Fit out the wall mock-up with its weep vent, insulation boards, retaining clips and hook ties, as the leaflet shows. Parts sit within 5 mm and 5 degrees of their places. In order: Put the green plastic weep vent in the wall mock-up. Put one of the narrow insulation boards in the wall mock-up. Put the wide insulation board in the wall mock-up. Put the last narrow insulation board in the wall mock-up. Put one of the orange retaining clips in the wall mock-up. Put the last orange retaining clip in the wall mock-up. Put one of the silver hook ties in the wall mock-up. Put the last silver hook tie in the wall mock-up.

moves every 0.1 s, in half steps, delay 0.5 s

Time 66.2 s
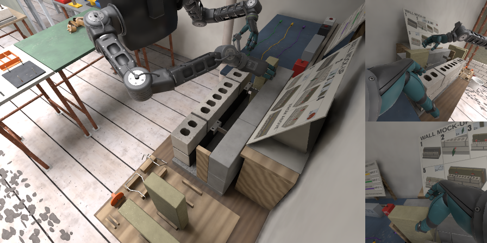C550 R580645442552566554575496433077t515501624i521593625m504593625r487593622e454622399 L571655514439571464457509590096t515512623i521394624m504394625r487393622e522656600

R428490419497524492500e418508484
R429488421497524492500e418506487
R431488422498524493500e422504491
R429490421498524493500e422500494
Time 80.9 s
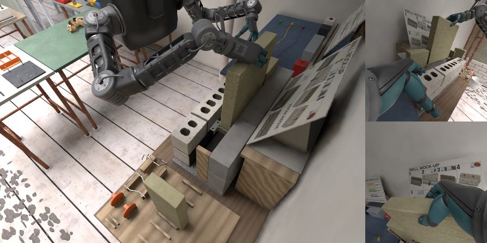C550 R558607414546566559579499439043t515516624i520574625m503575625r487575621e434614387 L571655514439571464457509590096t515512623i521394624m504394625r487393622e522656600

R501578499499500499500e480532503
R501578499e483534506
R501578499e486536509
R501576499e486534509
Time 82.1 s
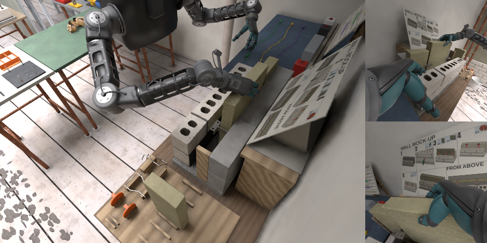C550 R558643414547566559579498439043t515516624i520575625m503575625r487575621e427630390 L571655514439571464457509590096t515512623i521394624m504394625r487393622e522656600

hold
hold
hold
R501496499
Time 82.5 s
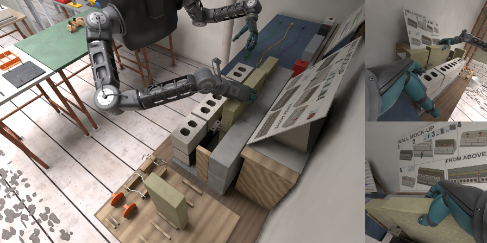C550 R558650414547566559579497439043t515516624i522574625m503575625r487575621e426633392 L571655514439571464457509590096t515512623i521394624m504394625r487393622e522656600

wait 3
R501500499
R501504499
R501510499
R501512499
R500510500
R501510501
R500510500
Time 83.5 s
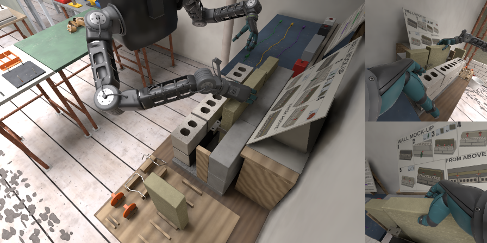C550 R558650414547566558579498439043t515516624i522574625m504575625r487575621e426633392 L571655514439571464457509590096t515512623i521394624m504394625r487393622e522656600

R501512499
R501510499
R501510499
R501508499
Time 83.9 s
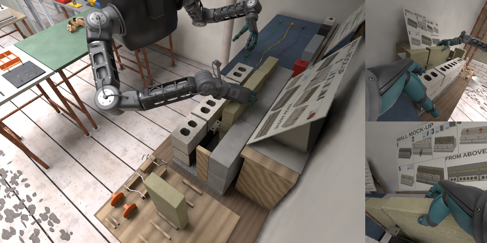C550 R558653414547566559579498439043t516516624i522574625m504575625r487575621e426634392 L571655514439571464457509590096t515512623i521394624m504394625r487393622e522656600

R500506500
hold
R500498500
hold
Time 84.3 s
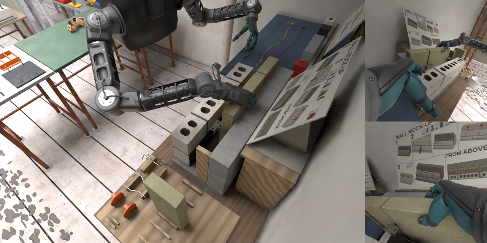C550 R559655414547566559579498439043t516516624i522574625m504575625r487575621e426635393 L571655514439571464457509590096t515512623i521394624m504394625r487393622e522656600

hold
hold
hold
hold
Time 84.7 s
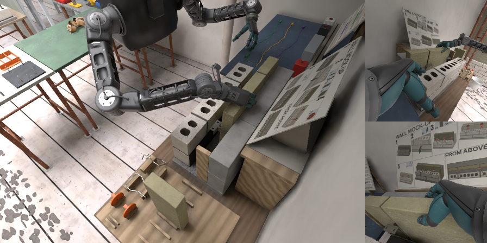C550 R559656414547566559579498439043t516516624i522575625m504575625r487575621e426635393 L571655514439571464457509590096t515512623i521394624m504394625r487393622e522656600

R500500500500500500500t499528493i499485497m500492498r500497500
Rt500503500i500499500m500499500r500499500
Rt500498500i500502500m500502500r500502500
Rt500496500i501504500m500504500r500504500
Rt500492499i500509500m500509500r500509500
Rt499490499i500513499m500512499r500511500
Rt499494500i499507500m500507500r500507500
Rt499499500i499502500
hold
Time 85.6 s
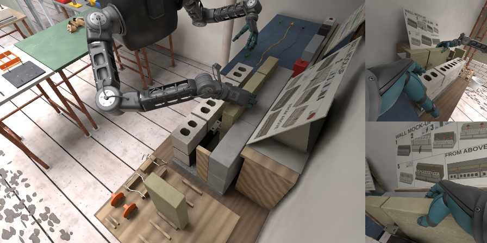C550 R559656414547566559579498439048t516514625i522577626m504577626r487576622e426635393 L571655514439571464457509590096t515512623i521394624m504394625r487393622e522656600

Rt500502500i500499500
hold
hold
hold
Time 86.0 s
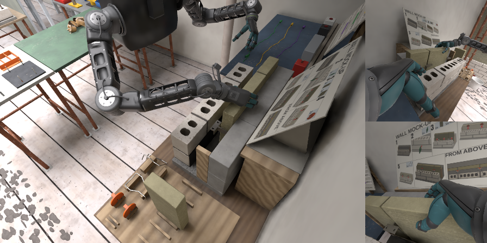C550 R559656414547566559579498439067t515505624i521587625m503587625r487587622e426635393 L571655514439571464457509590096t515512623i521394624m504394625r487393622e522656600

hold
R500502500
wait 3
R491488492
R481476479
R468462464500502497500
R457456453500506497500t500495500i500506500m501505500r500506500
R447458446499512496500t500493500i500507500m501506500r500507500
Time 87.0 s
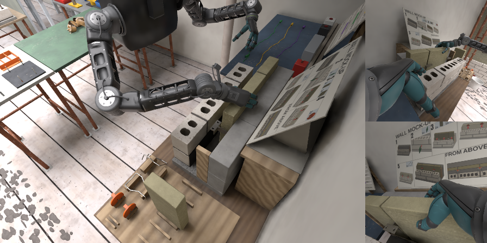C550 R559656414547566559579498439065t515507624i521587625m503587626r487587622e426635393 L571655514439571464457509590096t515512623i521394624m504394625r487393622e522656600

R438466443498520493500
R430474443498528490500
R423480445498534487500
R421482443498536487500e410500510
